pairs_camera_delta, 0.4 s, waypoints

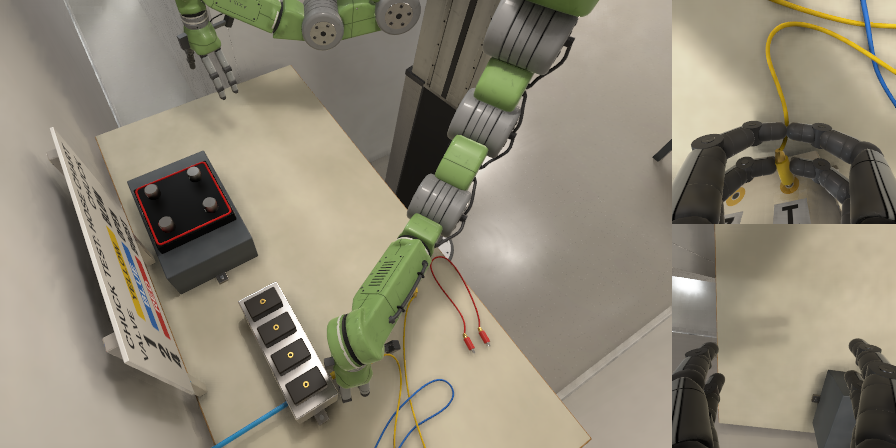R -320 -385 1042, -1 51 86, 65 66 -38, 126, tips 18 -74 147, 18 74 147, -18 74 147, -18 -74 147. L 24 301 821, -2 51 86, 23 84 -49, 0, tips 18 9 131, 18 -5 131, -18 -14 130, -18 13 130. Base. Camera 895, 1 -51 -86

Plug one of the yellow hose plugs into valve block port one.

R: position x=+0 y=+0 z=+0 | L: position x=-1 y=-1 z=+0 rotation rx=+0.1 ry=-1.6 rz=-2.8 thumb thumb_x=+0 thumb_y=-4 thumb_z=-2 index index_x=+0 index_y=+7 index_z=-4 middle middle_x=+0 middle_y=+5 middle_z=-2 ring ring_x=+0 ring_y=-5 ring_z=-2 | base forward=+0 left=+0 turn_left=+0.0
